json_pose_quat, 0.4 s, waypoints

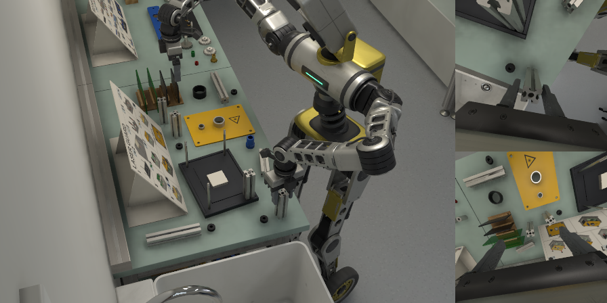R 360 -420 258, 0 0 -100, 40 92 0, 110. L 351 144 91, 0 1 -100, -99 17 0, 44. Base. Camera 1186 955 1475, -42 -55 -72, -79 61 0
{"right": {"position": [0.360, -0.420, 0.258], "rotation": [0.001, -0.205, -0.979, 0.000], "gripper": 0.110}, "left": {"position": [0.351, 0.144, 0.091], "rotation": [0.002, -0.645, 0.764, 0.003], "gripper": 0.044}, "base": [0.000, 0.000, 0.000]}

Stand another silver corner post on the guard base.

{"right": {"position": [0.360, -0.420, 0.257]}, "left": {"position": [0.351, 0.144, 0.083], "rotation": [0.003, -0.645, 0.764, 0.002]}}
